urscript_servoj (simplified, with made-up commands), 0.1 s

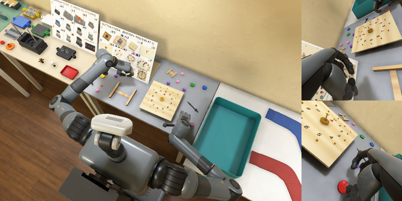R joints 20 60 -61 135 8 -71 72, 437 -121 36, 0 0 -100, 99 13 0, 24, tips 17 19 108, 26 74 109, 6 43 75, -13 40 66. L joints 12 60 -5 109 84 -74 -33, 534 313 122, 1 0 -100, -54 84 -1, 0, tips 18 -34 108, 25 -58 109, 6 -44 75, -13 -40 67. Torso joints 608. Base. Camera -41 -221 1283, 38 24 -89, 48 -88 -4
right: servoj([0.3408, 1.0533, -1.0575, 2.3528, 0.1470, -1.2431, 1.2652])
right: rq_move(192)
right: set_thumb([0.017, 0.019, 0.108])
right: set_index([0.026, 0.074, 0.109])
right: set_middle([0.006, 0.043, 0.075])
right: set_ring([-0.013, 0.040, 0.066])
left: servoj([0.2072, 1.0475, -0.0932, 1.9109, 1.4674, -1.2916, -0.5835])
left: rq_move(254)
left: set_thumb([0.018, -0.034, 0.108])
left: set_index([0.025, -0.058, 0.109])
left: set_middle([0.006, -0.044, 0.075])
left: set_ring([-0.013, -0.040, 0.067])
set_torso([0.608])
set_base([0.000, 0.000, 0.0000])

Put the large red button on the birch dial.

right: servoj([0.2948, 1.0858, -1.0622, 2.3603, 0.1107, -1.2100, 1.2844])
right: rq_move(191)
right: set_thumb([0.017, 0.018, 0.108])
right: set_index([0.027, 0.075, 0.109])
right: set_middle([0.006, 0.044, 0.075])
left: servoj([0.1659, 1.0525, -0.0691, 1.8932, 1.4756, -1.2793, -0.6056])
left: rq_move(255)
left: set_thumb([0.018, -0.035, 0.107])
left: set_ring([-0.013, -0.040, 0.066])
set_torso([0.607])
set_base([0.000, 0.000, -0.0002])
